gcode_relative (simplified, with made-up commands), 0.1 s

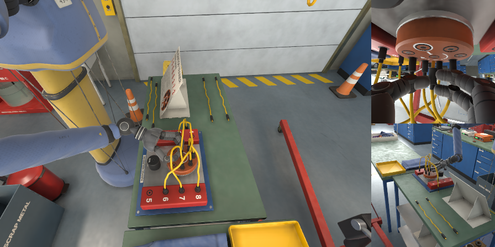R 688 -381 140, 91 -8 -40, 10 100 3, 8, tips 0 -17 159, 15 14 161, -15 13 160. Base. Camera 793 -788 808, -13 65 -75, 98 18 -1

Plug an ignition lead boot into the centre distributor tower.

G91 G1 X0.0 Y0.5 Z-1.2 A-0.1 B-0.2 C-0.2 S0.0
M100 (index) 0.0 0.5 1.0
M100 (middle) 0.0 1.0 0.0
